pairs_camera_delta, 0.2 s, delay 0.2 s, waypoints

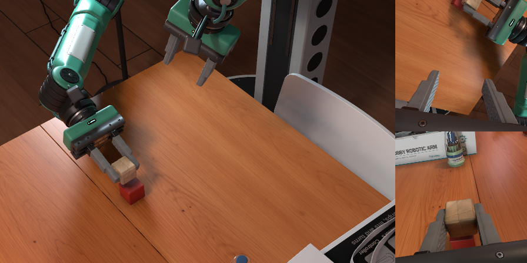R -138 72 1148, 62 74 -26, -75 48 -45, 35. L -20 -111 1060, -28 55 79, -83 -55 8, 58. Camera 952, -1 -69 -72

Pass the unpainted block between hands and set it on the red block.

R: position x=+4 y=+6 z=+6 rotation rx=-0.2 ry=+0.5 rz=+0.2 grip=-35 | L: position x=+0 y=+0 z=+0 rotation rx=-0.3 ry=+0.3 rz=-0.1
